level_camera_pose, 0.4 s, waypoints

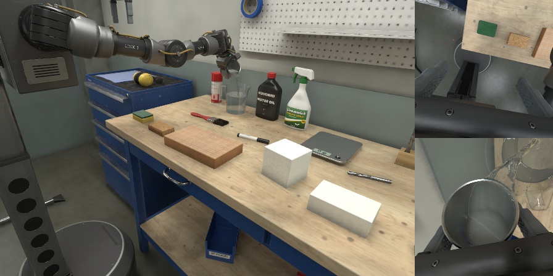R 125 232 1322, 33 76 56, -45 64 -62, 82. L -343 3 1108, 0 100 0, 70 0 -71, 110. Camera 1343, 1 43 90, 100 -1 0
R531558581533576556455564438082 L414501527500600500570500429110

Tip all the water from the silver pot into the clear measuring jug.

R533558580536568565445571456072
